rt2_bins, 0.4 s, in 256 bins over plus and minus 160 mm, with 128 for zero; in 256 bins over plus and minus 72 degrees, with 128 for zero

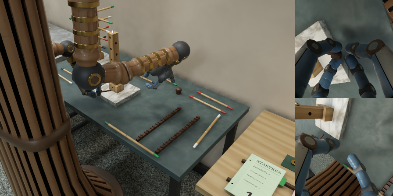R 429 -229 960, 11 64 -76, -62 -56 -56, 30, tips 0 -25 179, 146 0 158, 0 25 179, -144 0 160. L 324 39 842, 21 -34 -92, -98 -12 -18, 18, tips 0 18 179, 20 1 179, -1 -19 179, -18 0 179. Camera -573 -857 1657, 70 44 -56, 53 -84 1

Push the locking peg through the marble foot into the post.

0 160 123 120 122 135 121 216 128 128 128 128 128 128 128 128 128 128 128 128 136 128 118 134 127 151 251 128 128 128 127 127 127 128 129 127 128 128 128
